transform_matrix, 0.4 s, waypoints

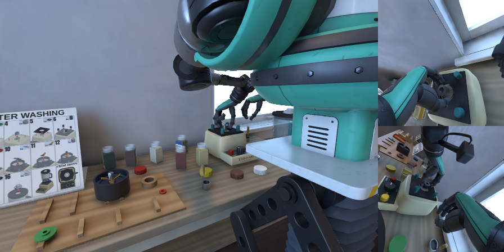R 539 -271 150, 12 24 -96, 42 87 26, 10, tips 15 35 124, 21 59 125, 4 60 125, -12 60 122, -27 62 109. L 522 -115 129, 0 0 -100, -87 -49 0, 40, tips 15 -19 125, 24 -75 126, 6 -74 125, -10 -41 65, -22 -39 59. Base. Camera -214 372 343, 90 -36 -24, -38 -92 -3
right matrix: -0.899 0.423 0.117 0.539 0.439 0.867 0.237 -0.271 -0.001 0.264 -0.964 0.150; gripper: 0.010; thumb: 0.015 0.035 0.124; index: 0.021 0.059 0.125; middle: 0.004 0.060 0.125; ring: -0.012 0.060 0.122; little: -0.027 0.062 0.109
left matrix: 0.493 -0.870 -0.002 0.522 -0.870 -0.493 0.002 -0.115 -0.002 0.001 -1.000 0.129; gripper: 0.040; thumb: 0.015 -0.019 0.125; index: 0.024 -0.075 0.126; middle: 0.006 -0.074 0.125; ring: -0.010 -0.041 0.065; little: -0.022 -0.039 0.059
base: 0.000 0.000 0.000

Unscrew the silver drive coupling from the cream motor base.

right matrix: -0.898 0.423 0.117 0.540 0.439 0.867 0.236 -0.271 -0.001 0.264 -0.965 0.150; gripper: 0.011; middle: 0.004 0.059 0.125; little: -0.027 0.061 0.109
left matrix: 0.058 -0.998 -0.005 0.522 -0.998 -0.058 0.004 -0.115 -0.005 0.005 -1.000 0.129; ring: -0.010 -0.040 0.066
